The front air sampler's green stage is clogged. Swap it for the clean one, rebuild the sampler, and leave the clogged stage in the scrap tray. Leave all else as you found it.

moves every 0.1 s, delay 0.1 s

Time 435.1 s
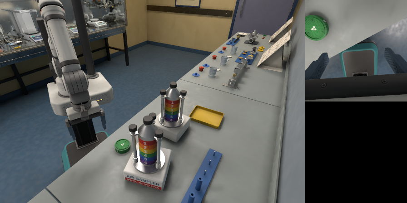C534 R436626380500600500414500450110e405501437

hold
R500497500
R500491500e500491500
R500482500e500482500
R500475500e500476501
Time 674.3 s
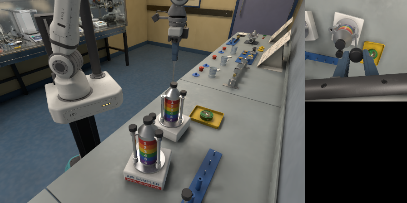C534 R525566428500600500527500596025e437477435

R500511500
R500524500
R500536500
R500540500
R499542500
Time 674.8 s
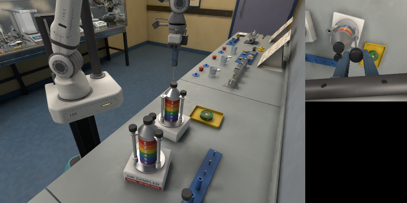C534 R525576428500600500527500596025e442479435

R499542500
R500535500
R500526500
R500518500
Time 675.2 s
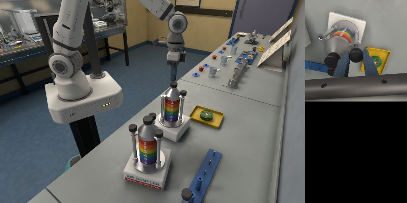C534 R525592428500600500527500596025e448482434

R499513500500501500500
R500507500500504500500
R500502500500511500500
R500502500500530500500
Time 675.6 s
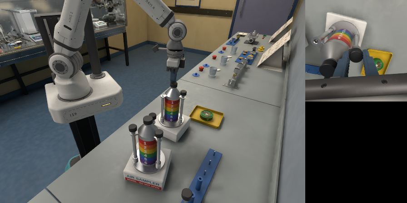C534 R525596428500600500531500595025e450482434

R500502500500550500500
R500502500500562500500
R500502500500565500500
R500502500500565500500
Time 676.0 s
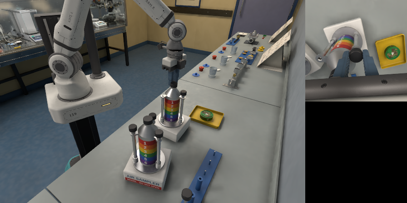C534 R525596428500600500584500554025e450482434

R500502500500564500500
R500502500500564501500
R500502500500565501500
R500502500500565500500
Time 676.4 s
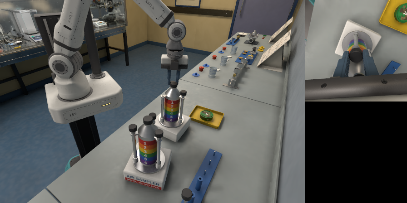C534 R524596428500600500595500469025e450482434

R500502500500565500500
R501502500500565501500
R501502500500565501500
R501502500500564500500
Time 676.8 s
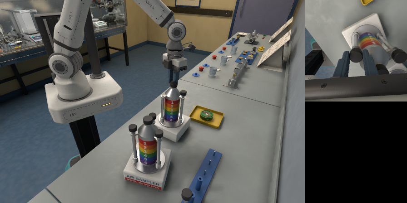C534 R524596428500600500534500406025e450482434

R501502500500564500500
R501502500500565500500
R501502500500565500500
R501502500500565500500
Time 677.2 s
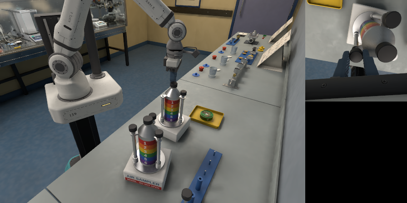C534 R524596428500600500449500414025e450482434

R501502500500565500500
R500502500500565500500
R500502500500564500500
R500502499500564501500
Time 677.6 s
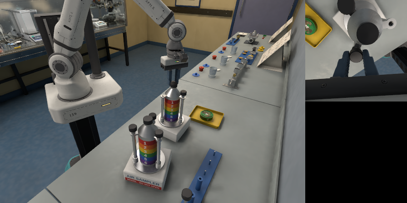C534 R524596428500600500401500487025e450482434

R500502499500565501500
R500502500500565500500
R500502500500565500500
R500502500500565501500
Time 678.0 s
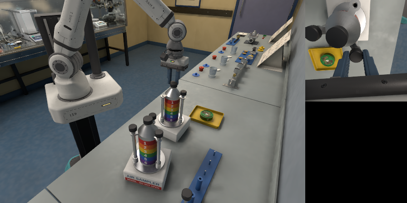C534 R525596428500600500427500569025e450482434

R500502500500561501500
R500501500500540500500
hold
hold
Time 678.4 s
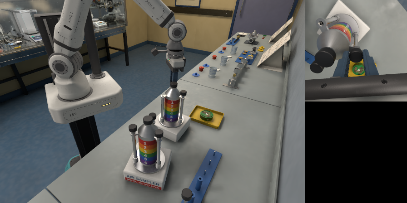C534 R525596428500600500487500599025e450482434

hold
R500500500
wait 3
R500500500500500500514
R500500500500500500505
hold
hold
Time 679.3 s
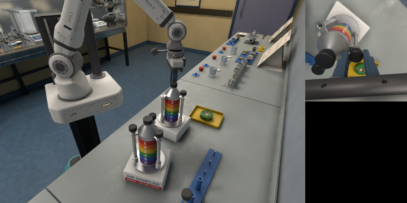C534 R525596428500600500487500599030e450482434

R500498500500491500500
R500494500500468500500
R500491500500447500500
R500491500500438500500
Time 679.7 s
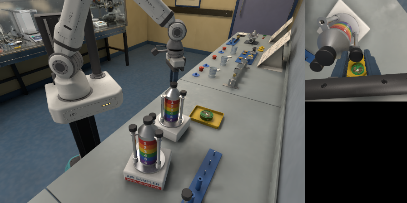C534 R525595428500600500460500592030e449482434

R500494500500436500500
R500497500500436500500
R499499500500436500500
R500500500500436500500
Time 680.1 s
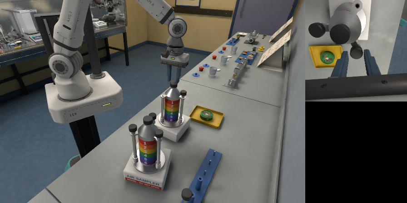C534 R525593428500600500404500527030e448481434

R500500500500435500500
R500500500500435500500
R500500500500436500500
R500500500500436500500
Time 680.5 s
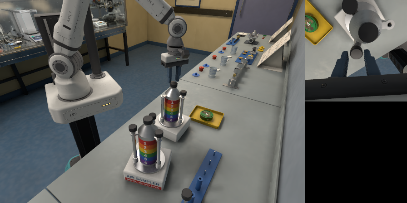C534 R525593428500600500419500441030e448481434

R500500500500436500500
R500500500500436500500
R500499500500436500500
R500499500500435500500
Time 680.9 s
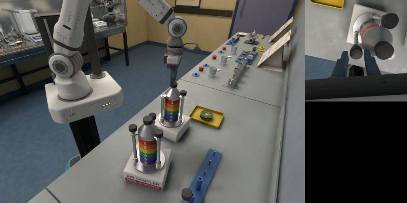C534 R525593428500600500495500400030e448481434

R500500500500435500500
R499500500500436500500
R500500500500436500500
R500500500500436500500
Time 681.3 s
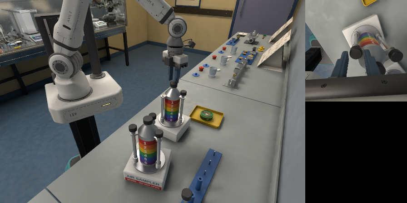C534 R524593428500600500575500434030e448481434

R500500500500435500500
R500500500500435500500
R500501500500436500500
R500503500500436500500
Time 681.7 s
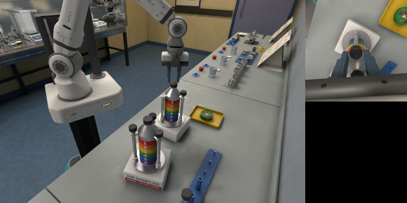C534 R525593428500600500598500518030e448482434

R499506500500436500500
R499509500501436499500
R500509500501445499500
R500505500500468500500
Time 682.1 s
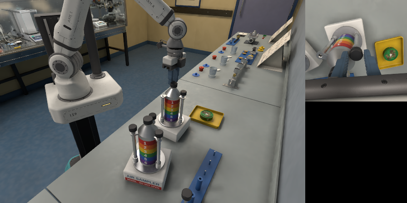C534 R524596428500600500548500588030e450482434

hold
R500499500500498500500
hold
hold
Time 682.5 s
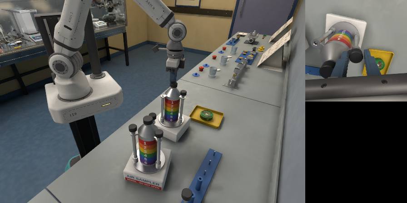C534 R524596428500600500531500595030e450482434

R500500500500501500492
hold
hold
R500500500500500500494
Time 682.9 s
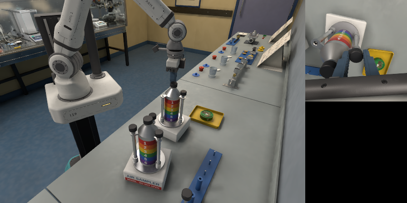C534 R524596428500600500531500595025e450482434

R500500500500501500500
R500500500500520500500
R500500500500544500500
R500500500500560500500
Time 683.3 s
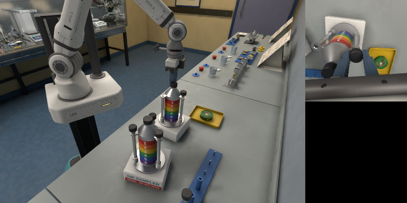C534 R524596428500600500557500583025e450482434

R500500500500564500500
R500500500500564500500
R500500500500564500500
R500500500500564501500
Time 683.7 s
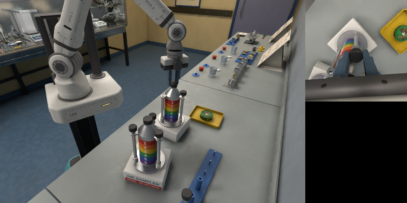C534 R524596428500600500600500508025e450482434

R500500500500565501500
R500500500500565501500
R500500500500564501500
R500500500500564501500
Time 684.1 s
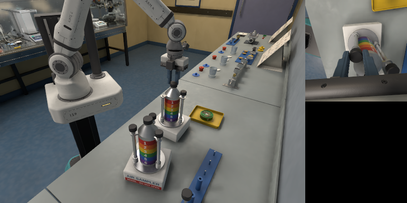C534 R524596428500600500568500427025e450482434

R500500500500564501500
R500500500500565500500
R500500500500565500500
R500500500500565500500
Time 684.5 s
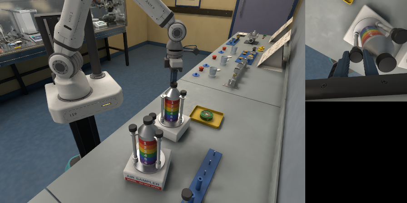C534 R524596428500600500485500401025e450482434

R500500500500564500500
R500500500500564500500
R500500500500564500500
R500500500500564500500
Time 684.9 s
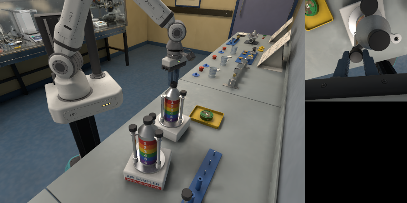C534 R524596428500600500413500450025e450482434

R500500500500564500500
R500500500500565500500
R500500500500565500500
R500500500500565500500
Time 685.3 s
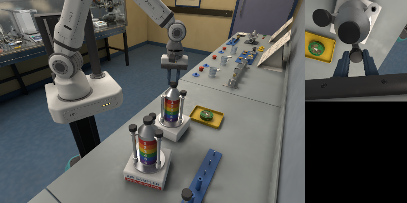C534 R524596428500600500407500537025e450482434

R500500500500564500500
R500500500500564500500
R500500500500563500500
R500500500500544500500
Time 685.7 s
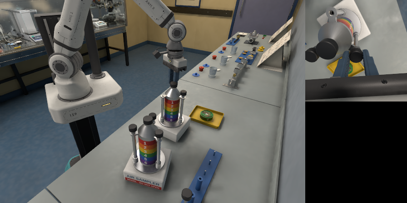C534 R524596428500600500470500596025e450482434

R500500500500520500500
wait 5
R500501500
hold
hold
R500501500500500500514
R500501500500500500505
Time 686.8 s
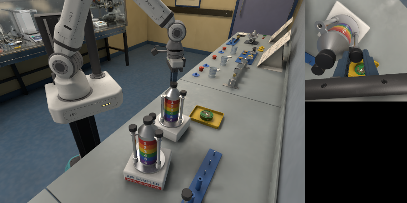C534 R525596428500600500488500599025e450482434

hold
hold
R500499500500491500500
R500494500500468500500
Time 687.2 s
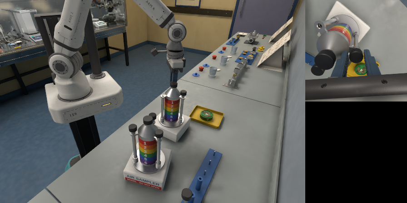C534 R525597428500600500484500599030e450482434

R500491500500447500500
R500491500501437500500
R500494500501436500500
R500497500500436500500
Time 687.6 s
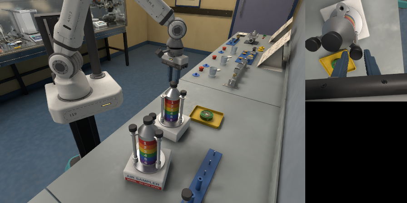C534 R525594428500600500418500557030e449482434

R500499500500436500500
R500499500500435500500
R500500500500435500500
R500500500500436500500
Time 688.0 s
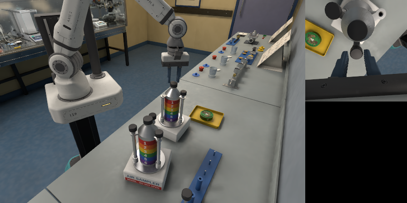C534 R525593428500600500404500471030e449482434

R500500500500436500500
R500500500500436500500
R499500500500436500500
R499500500500436500500
